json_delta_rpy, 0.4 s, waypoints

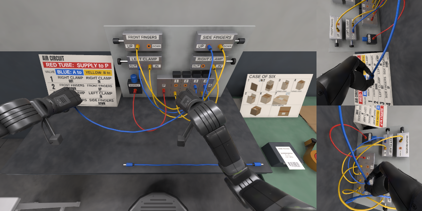R 436 -132 212, 52 -48 -70, 72 70 6, 3, tips 13 34 125, 16 59 126, 7 45 63, -10 43 56, -22 41 51. L 441 362 212, 53 46 -71, -70 71 -6, 3, tips 14 -34 125, 16 -59 126, 6 -45 62, -10 -43 55, -22 -42 50. Base. Head 0 48. Camera 70 2 619, 67 0 -74, 0 -100 0

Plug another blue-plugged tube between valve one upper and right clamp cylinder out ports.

{"right": {"position": {"x": -5.5, "y": -2.4, "z": 26.6}, "rotation": {"roll": -2.6, "pitch": 1.5, "yaw": 2.7}, "grip": 0.00, "thumb": {"thumb_x": 1.9, "thumb_y": 14.1, "thumb_z": -4.2}, "index": {"index_x": 2.1, "index_y": -14.4, "index_z": -5.0}, "middle": {"middle_x": -0.1, "middle_y": -0.2, "middle_z": 0.6}, "ring": {"ring_x": -0.1, "ring_y": -0.1, "ring_z": -0.1}, "little": {"little_x": 0.6, "little_y": -0.5, "little_z": 1.0}}, "left": {"position": {"x": -3.8, "y": -52.7, "z": 13.6}, "rotation": {"roll": 1.0, "pitch": 0.7, "yaw": -4.6}, "grip": 0.00, "thumb": {"thumb_x": 1.3, "thumb_y": -13.0, "thumb_z": -3.9}, "index": {"index_x": 2.0, "index_y": 13.5, "index_z": -4.9}, "middle": {"middle_x": -0.1, "middle_y": 0.4, "middle_z": 0.9}, "ring": {"ring_x": -0.5, "ring_y": 0.4, "ring_z": 0.4}, "little": {"little_x": 0.3, "little_y": 0.0, "little_z": -0.1}}, "base": {"forward": 0.5, "left": -0.5, "turn_left": 0.0}}
